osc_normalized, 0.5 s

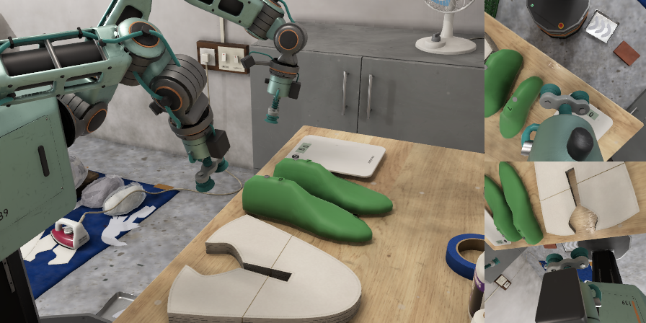R 516 81 192, 6 30 -95, -5 -95 -30, 40. L 454 466 135, -16 -22 -96, -34 93 -16, 40. Camera 944 -610 637, -42 78 -46, 89 45 -4

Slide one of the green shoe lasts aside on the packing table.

[-0.083, 0.377, -0.218, 0.665, -0.105, -0.128, -1.00, 0.283, -0.092, -0.041, -0.400, 0.409, 0.675, -1.00]
